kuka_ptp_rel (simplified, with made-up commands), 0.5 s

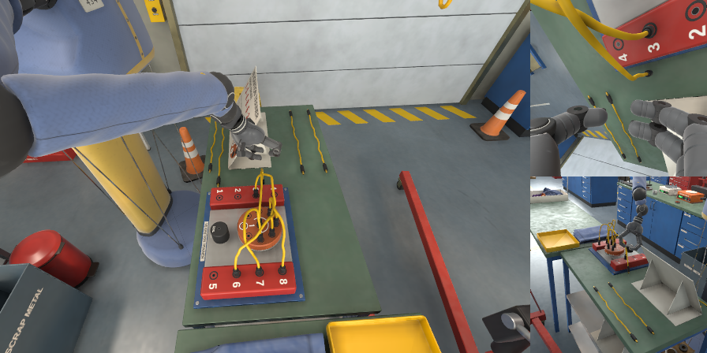R joints 89 51 -116 125 -39 -31 -21, 673 -151 191, 40 29 -87, -91 21 -35, 28, tips 0 -26 159, 15 25 160, -15 24 160. Torso joints 940. Base. Camera 794 -788 808, -13 65 -75, 98 18 -1

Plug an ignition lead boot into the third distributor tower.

PTP_REL {A1 2.45, A2 -17.71, A3 -1.50, A4 -16.08, A5 -15.22, A6 12.39, A7 -0.82}
GRIP(27.8)
SET_torso({t1 1.4})
